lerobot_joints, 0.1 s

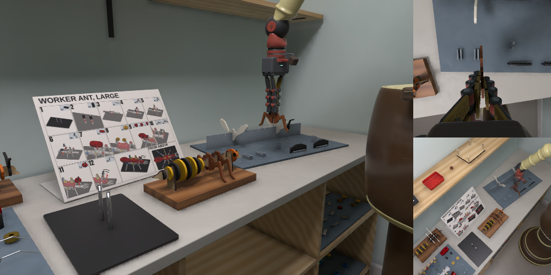R joints -26 10 44 94 -1 33 13, 486 217 199, 0 -1 -100, 23 -97 1, 5. Torso joints 352. Base. Camera -431 849 338, 90 -36 -23, -37 -93 0
{"j1.pos": -25.7, "j2.pos": 9.5, "j3.pos": 44.1, "j4.pos": 93.6, "j5.pos": -0.8, "j6.pos": 32.7, "j7.pos": 13.1, "grip.pos": 4, "t1.pos": 352.3, "forward.pos": 0.0, "left.pos": 0.0, "turn_left.pos": 0.0}

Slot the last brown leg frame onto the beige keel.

{"j1.pos": -31.6, "j2.pos": 9.8, "j3.pos": 44.1, "j4.pos": 93.5, "j5.pos": -0.1, "j6.pos": 32.3, "j7.pos": 17.0, "grip.pos": 0, "t1.pos": 352.3, "forward.pos": 0.0, "left.pos": 0.1, "turn_left.pos": 0.0}
